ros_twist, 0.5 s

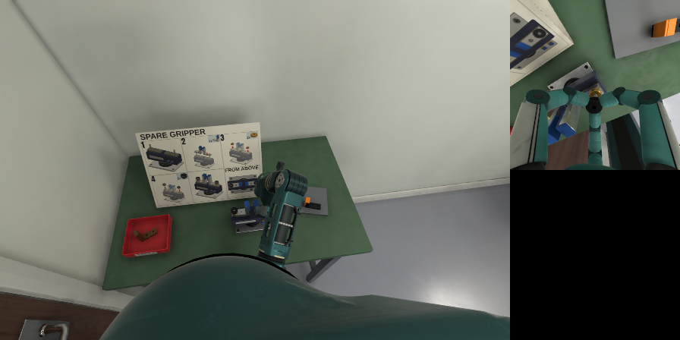R 424 -185 106, 0 0 -100, -95 -32 0, 18, tips 0 -18 135, 14 8 135, -15 9 135. Base. Camera 98 -23 845, 54 -18 -82, -32 -95 0

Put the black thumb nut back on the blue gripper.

twist: {linear: {x: -0.002, y: -0.001, z: -0.005}, angular: {x: 0.00, y: 0.00, z: 0.00}}
gripper: {position: 0.003}
thumb: {thumb_x: 0.000, thumb_y: 0.000, thumb_z: 0.000}
index: {index_x: 0.000, index_y: 0.000, index_z: 0.000}
middle: {middle_x: -0.001, middle_y: -0.003, middle_z: 0.001}
cmd_vel: {linear: {x: 0.000, y: 0.000}, angular: {z: 0.000}}
